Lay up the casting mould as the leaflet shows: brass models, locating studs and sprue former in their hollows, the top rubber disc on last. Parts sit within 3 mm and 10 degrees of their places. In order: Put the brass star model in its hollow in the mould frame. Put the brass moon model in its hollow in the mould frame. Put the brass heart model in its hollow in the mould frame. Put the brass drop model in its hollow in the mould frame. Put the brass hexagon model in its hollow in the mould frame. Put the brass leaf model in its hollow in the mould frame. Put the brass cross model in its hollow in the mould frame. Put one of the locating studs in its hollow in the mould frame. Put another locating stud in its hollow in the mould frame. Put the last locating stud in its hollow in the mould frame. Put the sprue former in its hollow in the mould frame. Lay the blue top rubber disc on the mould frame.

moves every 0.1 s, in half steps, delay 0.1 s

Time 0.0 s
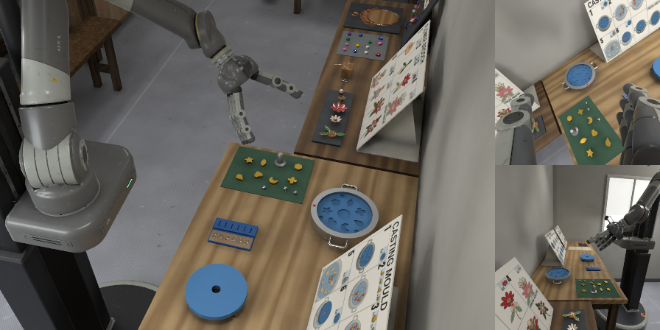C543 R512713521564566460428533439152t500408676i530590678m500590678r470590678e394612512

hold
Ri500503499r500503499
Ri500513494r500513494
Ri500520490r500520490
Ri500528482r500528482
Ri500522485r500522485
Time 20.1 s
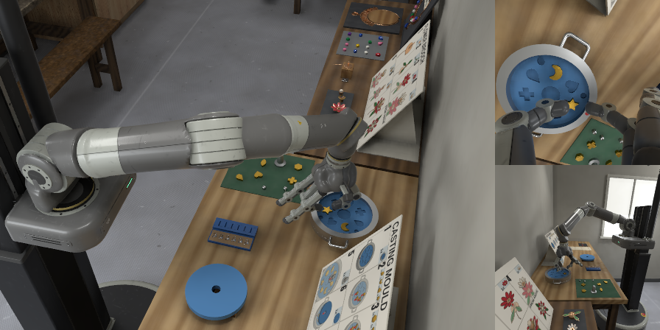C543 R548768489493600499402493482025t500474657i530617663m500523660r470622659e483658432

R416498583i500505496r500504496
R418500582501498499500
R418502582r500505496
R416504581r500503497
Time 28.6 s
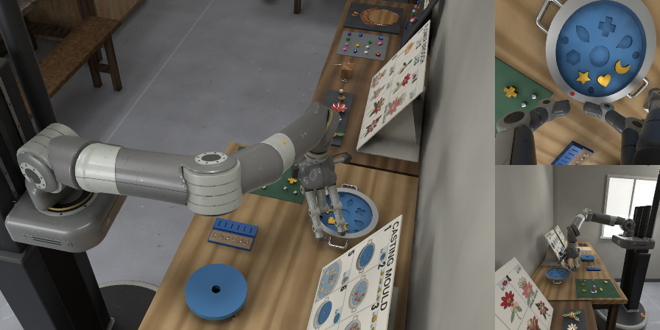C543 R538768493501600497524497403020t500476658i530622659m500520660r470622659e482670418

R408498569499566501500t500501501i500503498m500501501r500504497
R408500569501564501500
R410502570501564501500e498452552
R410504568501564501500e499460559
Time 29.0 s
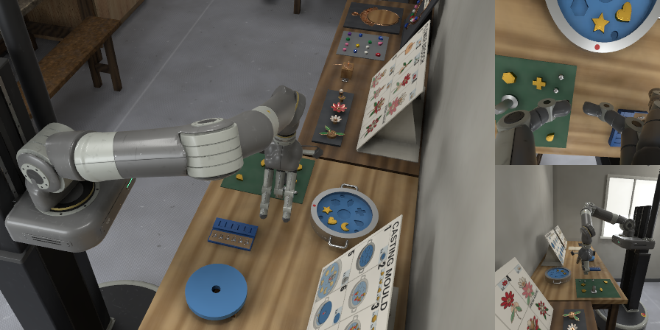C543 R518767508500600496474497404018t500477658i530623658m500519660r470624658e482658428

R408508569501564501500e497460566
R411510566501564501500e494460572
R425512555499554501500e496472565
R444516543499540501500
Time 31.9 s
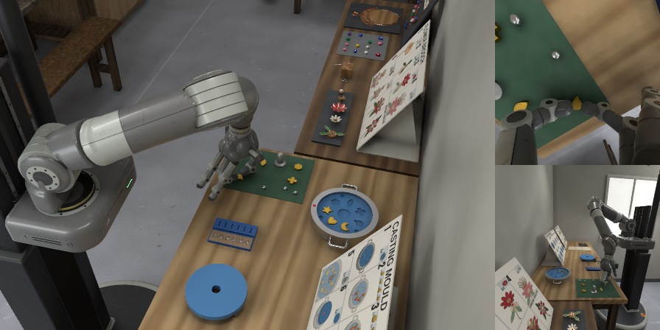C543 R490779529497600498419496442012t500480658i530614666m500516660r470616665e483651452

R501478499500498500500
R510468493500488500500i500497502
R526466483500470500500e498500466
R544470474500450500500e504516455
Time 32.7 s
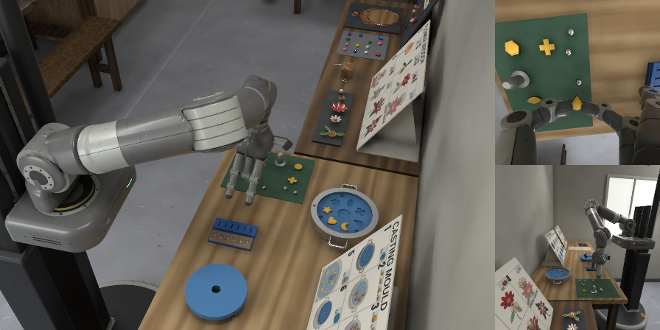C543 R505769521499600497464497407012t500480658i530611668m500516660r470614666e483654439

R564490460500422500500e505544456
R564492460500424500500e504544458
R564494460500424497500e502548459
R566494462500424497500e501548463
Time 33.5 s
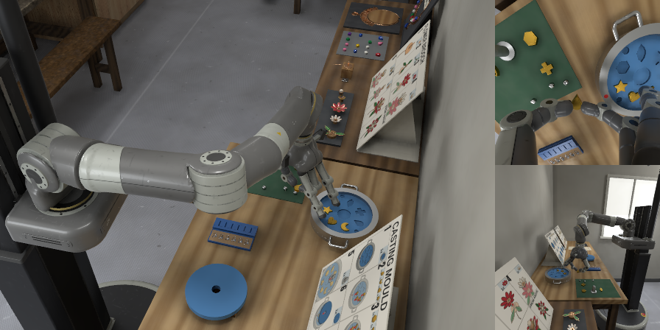C543 R534766503502600498574497433012t500480658i530611668m500516660r470614666e484675421

R566498462500424497500e500552486
R566500462501424499500e500548492
R566500459500424500500e501548496
R566500462499422499500
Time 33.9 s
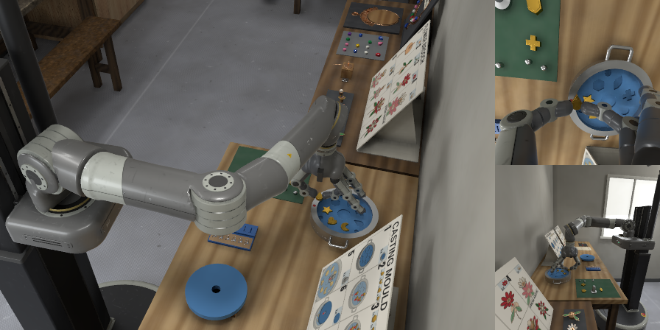C543 R548765494502600500599498485012t500480658i530611668m500516660r470614666e484686418

R566502462500422497500
R564506463500424497500e503544514
R564504463500426497500e505538520
R559508466499432499500e505542528
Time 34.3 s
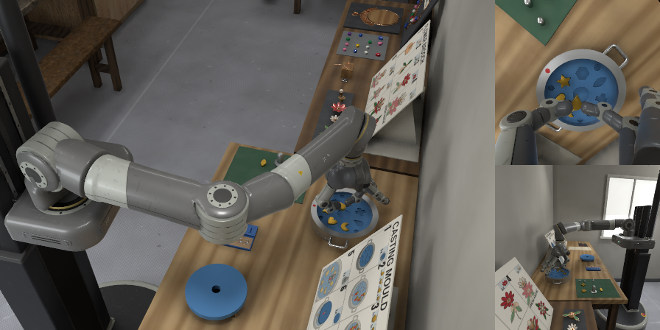C543 R563766486502600502590497543012t500480658i530611668m500516660r470614666e485696421

R549508473499444499500e505540531
R534512481500460497500e502532523
R517520489499478496500e501522510
R507520496497492497500
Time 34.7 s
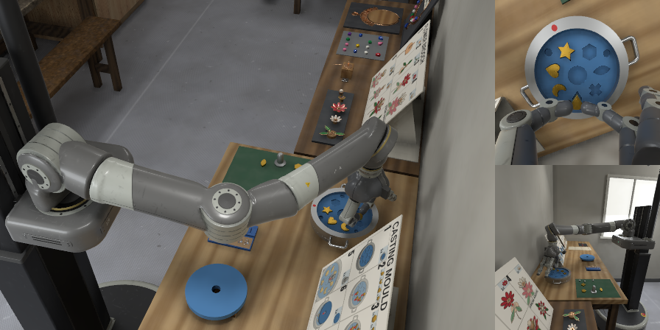C543 R572769480501600503568497573012t500480658i530611668m500516660r470614666e486704427

R501510501499498499500
hold
hold
hold
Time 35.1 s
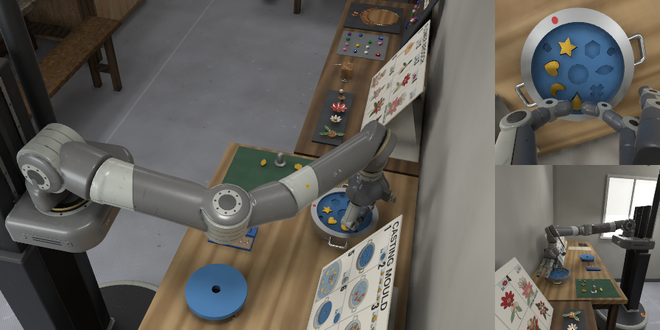C543 R572771480502600502566497575012t500480658i530611668m500516660r470614666e486706428

R501508499
R501514499500502500500
R501516499
R500512500
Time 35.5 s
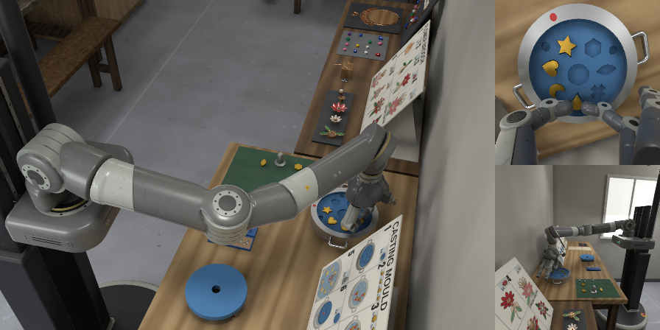C543 R573773480502600502567497574012t500480658i530611668m500516660r470614666e486706428

R500508500
R500504500
R500502500
hold
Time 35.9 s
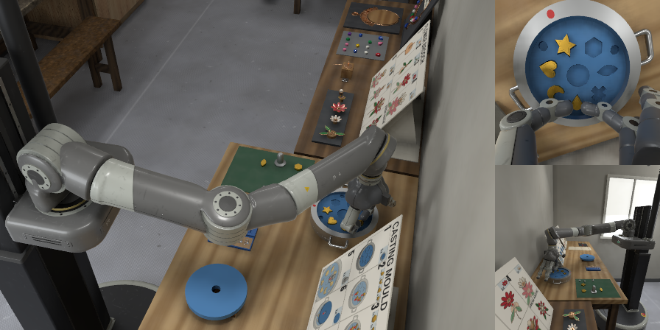C543 R573774480502600502567497574012t500480658i530611668m500516660r470614666e486707428

hold
Rt500501500m500498499r500502499
Rt500499500m500499500r500501500
Rt500498500m500502500
Rt500497500m500503500
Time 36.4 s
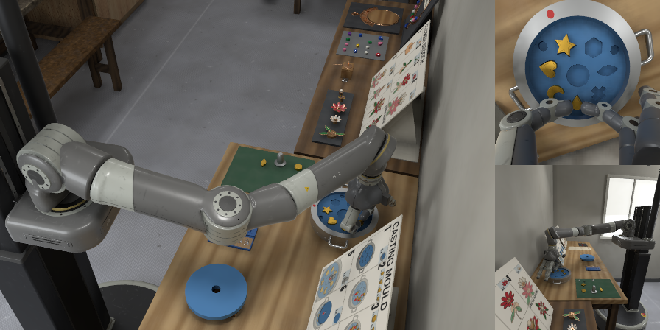C543 R573774480502600502567497574012t500480658i530611668m500516660r470615665e486707428

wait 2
Rt500497500
hold
Rt500497501
hold
Rt500497501
Rt500497501
hold
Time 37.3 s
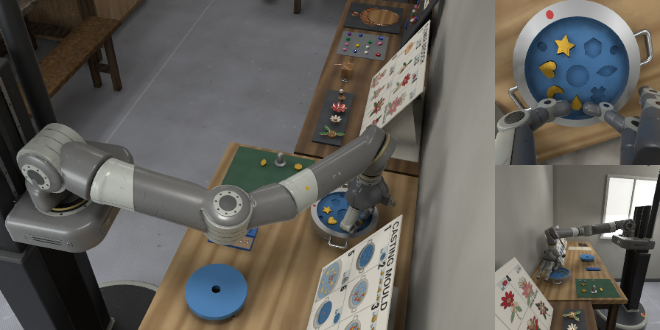C543 R573774480502600502567497574017t500478657i530611668m500519660r470613667e486707428

R499494499
R499480499t500497502
R490472515501502499500t500495501i500505496m500505500r500505496
R475472543501508499500t500497500i500509493r500507494
R458478571500514500500t500499500i500511492r500506495
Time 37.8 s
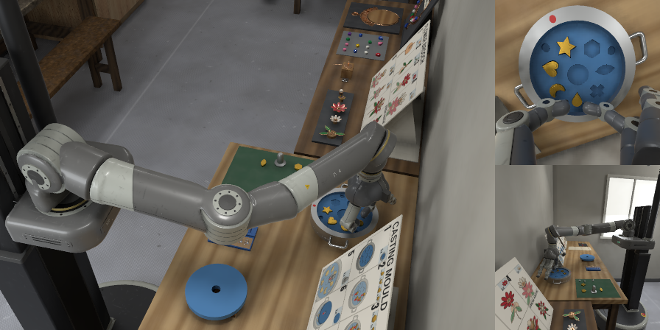C543 R572771481502600502568497574021t500475658i530612667m500519660r470613667e486705427

R445484590500516500500i500509493r500505496e507492516
R436490601501518501500r500505496e508494523
R434496605501520501500i500502498r500505496e511490531
R437500602501520501500i500503497r500505496e511486534
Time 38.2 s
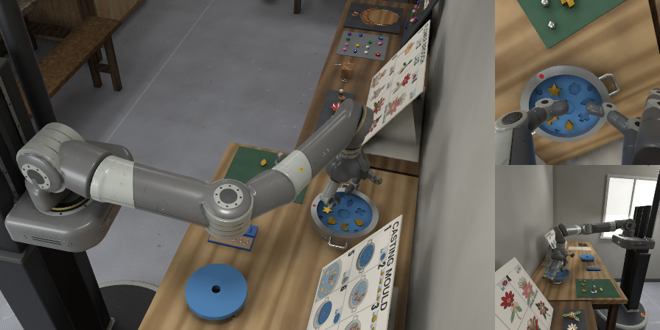C543 R560767500503600502576496565026t500474658i530622659m500523660r470617664e487703430

R436502603501518501500r500505496e512486544
R436504603500518503500r500505495e509490550
R436508603501518501500i500505496e510492557
R443514591500518500500e508496554
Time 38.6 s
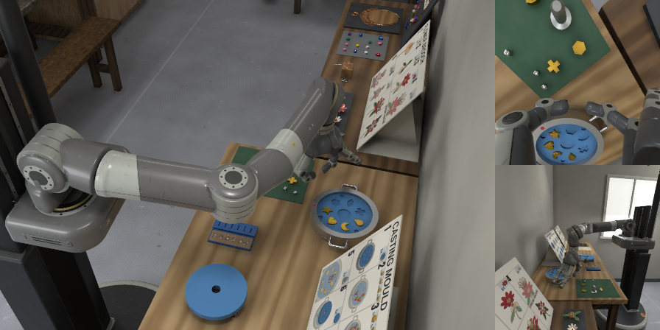C543 R546767523503600502585497552026t500474658i530621660m500523660r470622659e490700439

R453516573500514500500i500503497
R469520549501508501500
R487522524501504501500
R496520507
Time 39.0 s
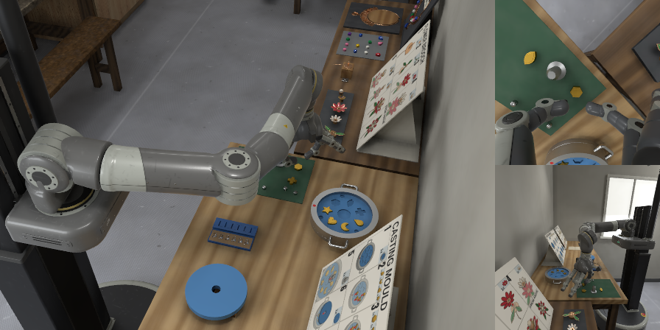C543 R536771539503600501590497543026t500474658i530625657m500523660r470624657e491699450

hold
R499502499501500499500
hold
hold
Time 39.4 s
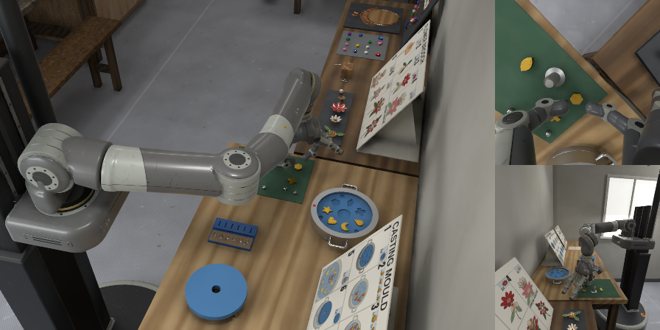C543 R535774540503600501591497542026t500474658i530625657m500523660r470624657e491701450

R500512500
R499524499
R499526499500502500500
R501518499
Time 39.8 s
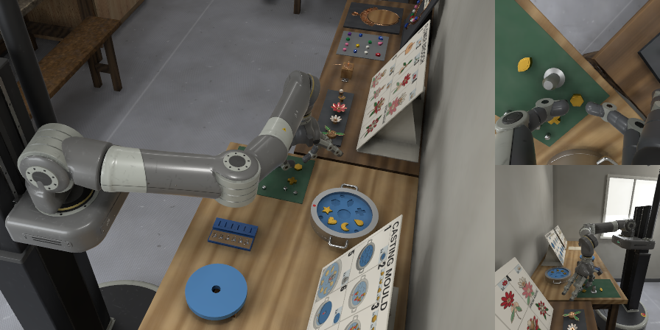C543 R535777540503600501591497542026t500474658i530625657m500523660r470624657e491702450

R500508500500500500500e499512501
hold
hold
Rt500504500m500496500
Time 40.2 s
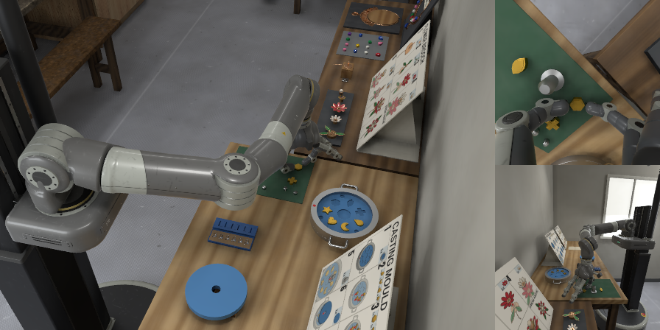C543 R535779540503600501591497542026t500474658i530625657m500523660r470624657e490704450

Rt500505500m500495500
Rt500505500m500495500
Rt500504500m500495500
Rt500499499i500499501m500498499
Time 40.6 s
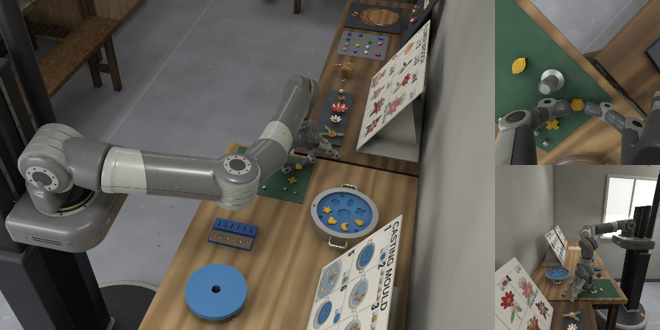C543 R535779540503600501591497542019t500477658i530625657m500520661r470624657e490704450

Rt500500498i500495505m500497498r500496504
Ri500493506r500495505
Rt500502499i500493506m500496499r500493506
Ri500495504r500493506
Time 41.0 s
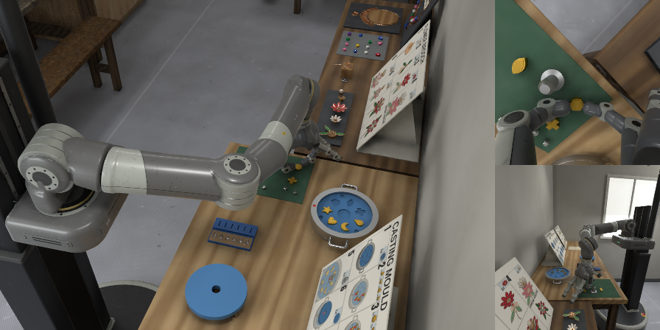C543 R535779540503600501591497542019t500476658i530620661m500519660r470622660e490704450

Ri500495504r500496503
Ri500496503r500496503
R500498500r500499501
R501486499i500498501r500498502
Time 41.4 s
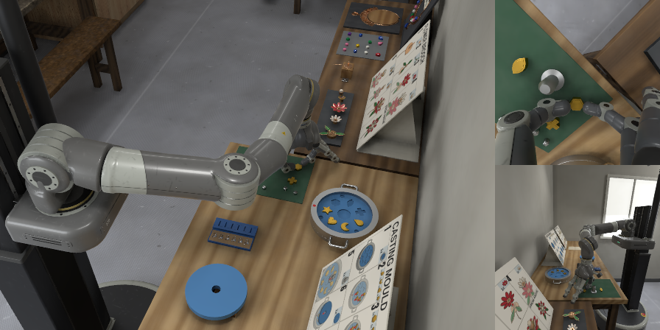C543 R535779540503600501591497542019t500476658i530615665m500519660r470615665e490704450

R501472496500506500500i500498501m500497498
R506464489500524500500i500498501r500501499
R510464482500542500500i500497502
R515470472500560500500e502466484
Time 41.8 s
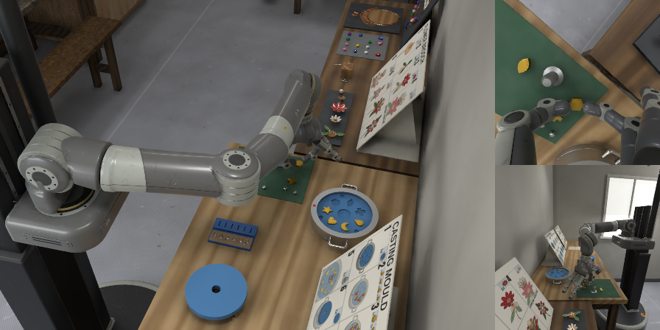C543 R536773538503600501595496530019t500477658i530612667m500519660r470615665e491700449

R518476466500574500500r500499501e500470483
R520482464500578500500
R520486464500580500500
R519488465500580500500r500501499
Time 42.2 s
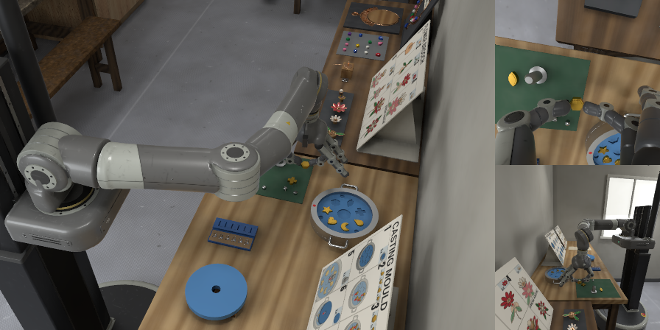C543 R540768531504600499597496474019t500477658i530610668m500519660r470615665e491692445

R519488465501578501500e499466490
R520490464501578501500e499476490
R522492462500580500500e496474487
R519494462499580501500e496468493
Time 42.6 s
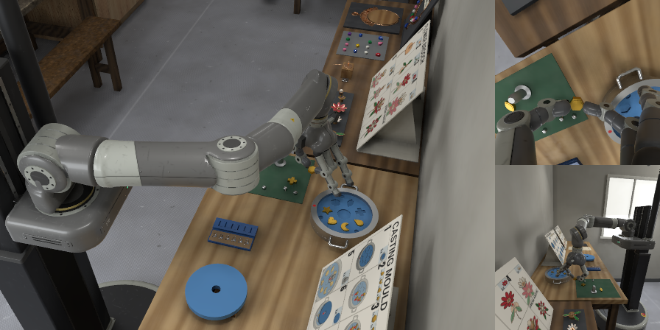C543 R545766523502600498564497423019t500477658i530610668m500519660r470613666e490684442

R518494464499578501500e497470497
R520496464500578500500e496472493
R520496464500578500500e496476493
R520498464500578500500e496476496
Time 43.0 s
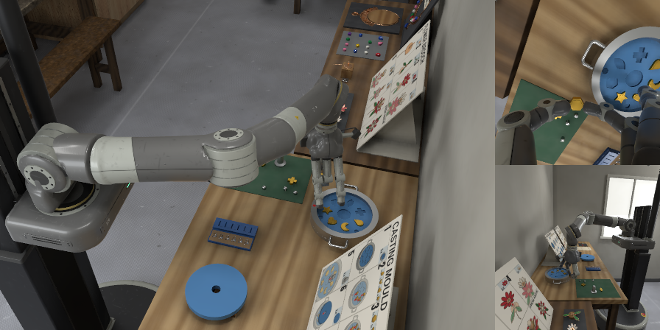C543 R549765515500600497508497400019t500477658i530610668m500519660r470613667e490678441

R519498465500578500500e496476496
R519500465499578499500e496480496
R520502464499580499500e497484497
R519504462499580501500
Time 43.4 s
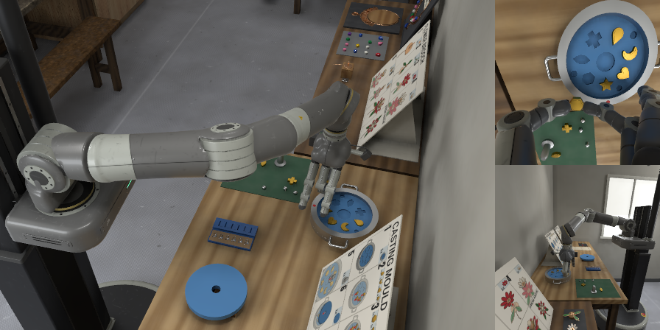C543 R553765507499600497449497414019t500477658i530610668m500519660r470613667e489673439

R519506465500576500500
R516508471500564500500
R513510476500550500500
R509516486500530500500
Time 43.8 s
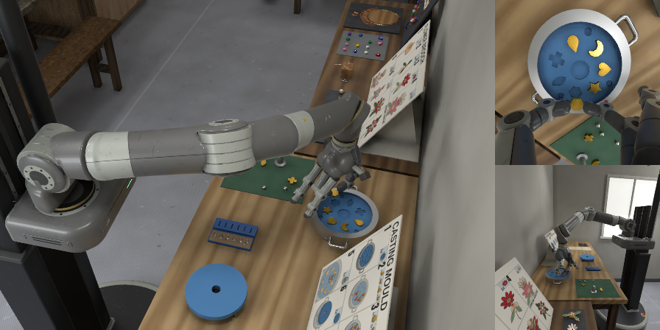C543 R557767500497600499412496453019t500477658i530610668m500519660r470613667e488670439

R503522494500512500500
R499516499
hold
hold
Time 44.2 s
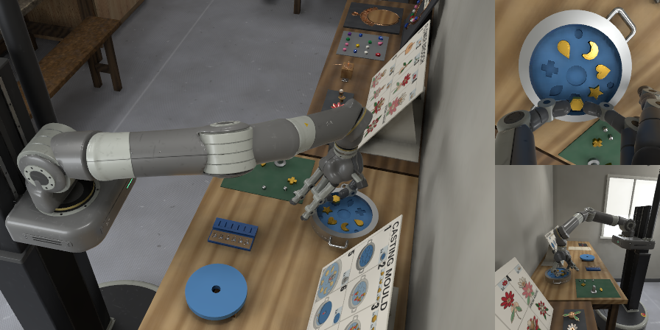C543 R558770498497600499408496461019t500477658i530610668m500519660r470613667e488671439

hold
R500500500
R500504500
R503512500
R504516501500502500500
R501514501
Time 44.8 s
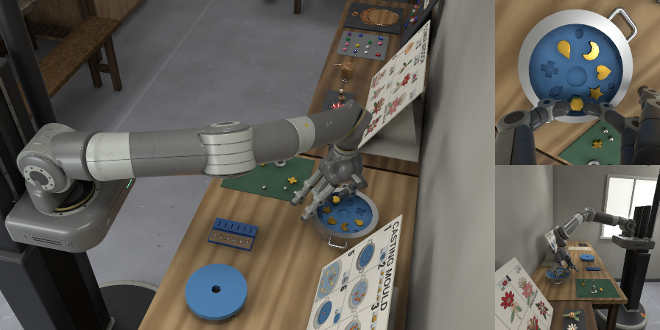C543 R558772498497600499408496461019t500477658i530610668m500519660r470613667e488672439

R500510500
R499506499
R500504500
hold
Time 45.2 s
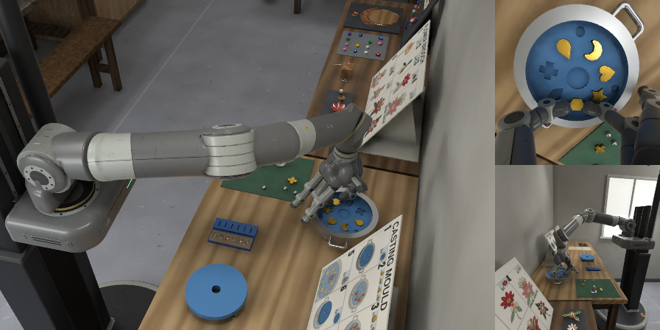C543 R558774499497600499408496462019t500477658i530610668m500519660r470613667e489673440

hold
Rm500497499r500503498
Rt500501500m500499500r500501499
Rt500499500m500501500r500499500
Rt500497500m500502500r500499501
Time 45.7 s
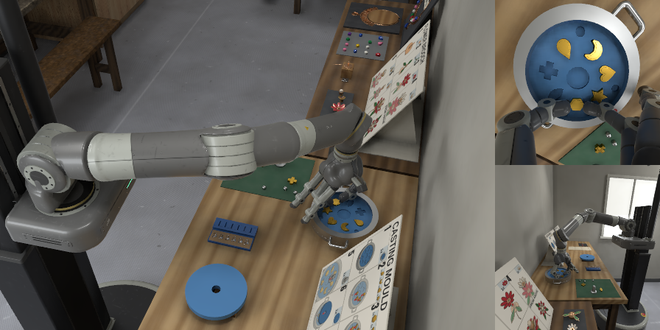C543 R558774499497600499408496462019t500477658i530610668m500519660r470614666e489673440

Rm500503500r500498502
Rr500497502
Rr500499500
Rt500498500
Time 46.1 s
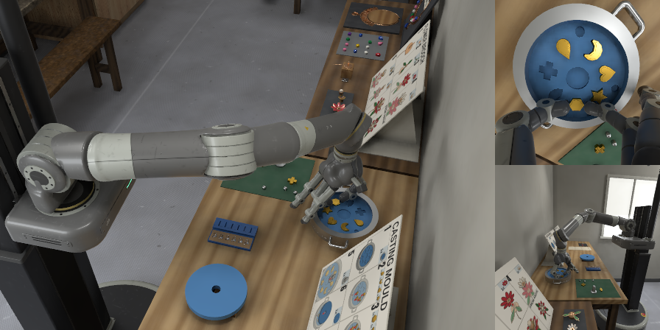C543 R558774499497600499408497462023t500475658i530610668m500522660r470612668e489673440

hold
R500500500t500497501r500506496
hold
Rr500506496
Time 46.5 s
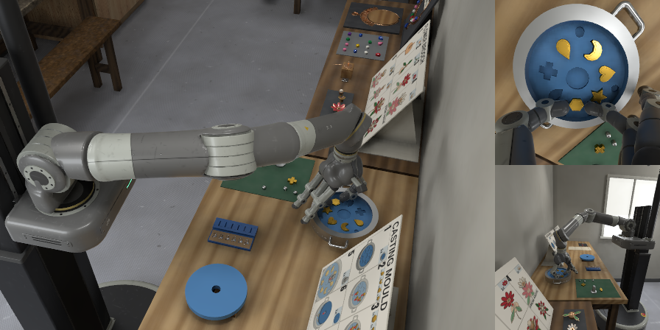C543 R558774498497600499408497462024t500474657i530610668m500522660r470609670e489673440

hold
R500498500
R499486501
R493474507500502500500t500504501i500515489m500497500r500512490
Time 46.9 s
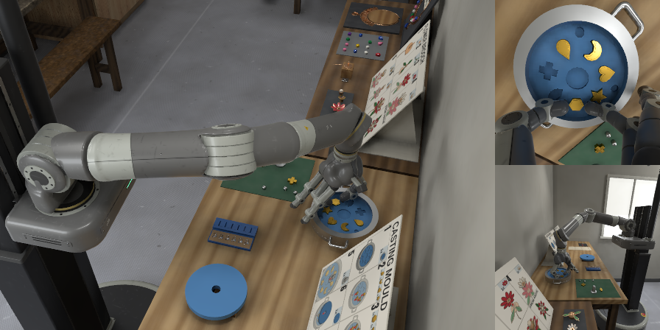C543 R558774498497600499408497462026t500473658i530610668m500522660r470613667e489673439

R476472524500512500500t500503499i500513490m500497499r500511491
R454476542499524501500t500504499i500506496r500506495e493466507
R434482561499534501500t500501499i500504496r500504496e493462515
R421486574500542500500t500502499i500503498m500497499r500500499
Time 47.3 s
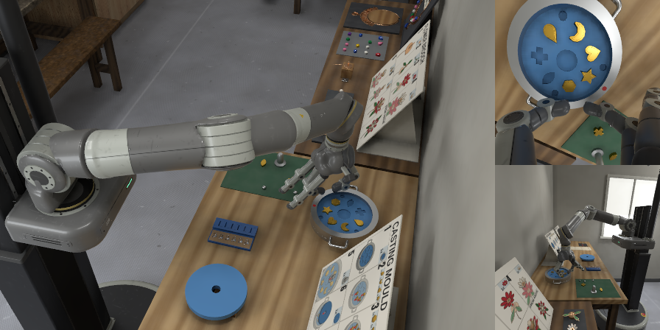C543 R551768505497600499403497475020t500476658i530619662m500519660r470622660e488667440

R414492578500544500500t500502500i500505495m500499500r500503497
R412496579499544501500t500501500i500501499m500498500r500501499
R414502578500544503500t500501500i500498502m500498500r500496503
R415504579501544501500i500503497m500499500r500501500
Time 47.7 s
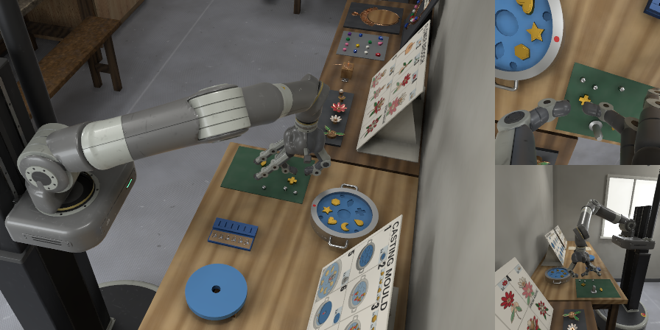C543 R532767523497600500400497508017t500477658i530621660m500518659r470624657e485656448

R414506578501544501500t500502500i500505496m500501501e488470556
R415510576500544500500e486476558
R430514565500536500500
R447516549501528501500i500501499
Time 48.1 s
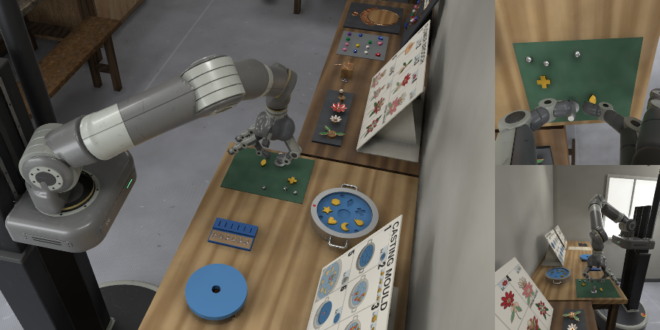C543 R514769540498600501409497541016t500478658i530624658m500518660r470625657e482648460

R470522526501516501500
R489524508
R497516503
hold
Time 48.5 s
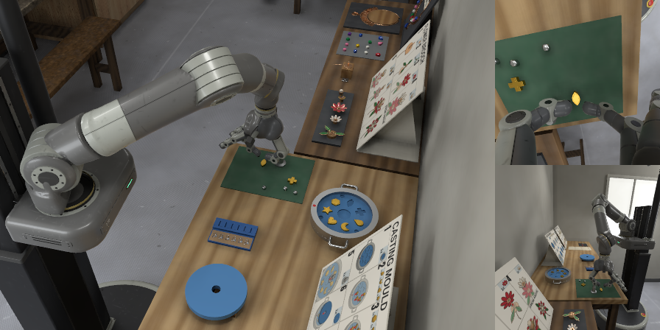C543 R508774545497600502413497550016t500479658i530625657m500518660r470625657e481648468

R500500500500500500500
hold
R501502499
R501512499
R503522500500502500500
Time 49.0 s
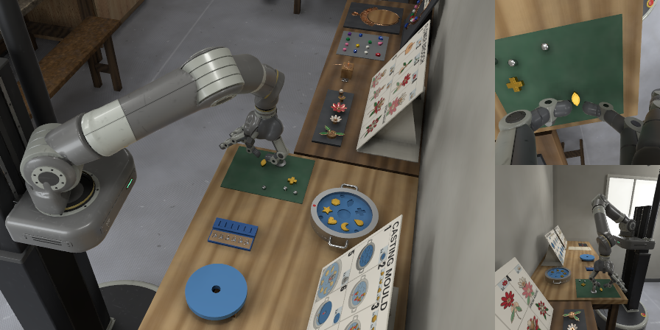C543 R508774545497600502413497550016t500479658i530625657m500518660r470625657e481649468

R501524501
R500518500
R499510499
hold
